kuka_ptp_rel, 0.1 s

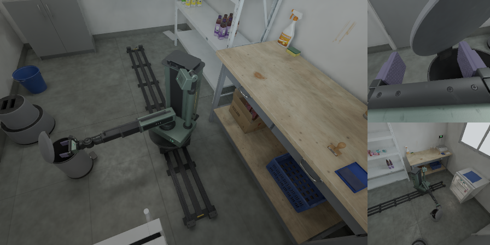R joints 30 129 121 -88 -7 -93, 761 -432 475, 80 -60 0, -60 -80 1, 94. Torso joints 6. Base. Camera 836 638 1697, -53 -31 -79, -55 83 5

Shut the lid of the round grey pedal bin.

PTP_REL {A1 2.44, A2 -5.4, A3 -5.3, A4 -1.51, A5 6.39, A6 1.51}
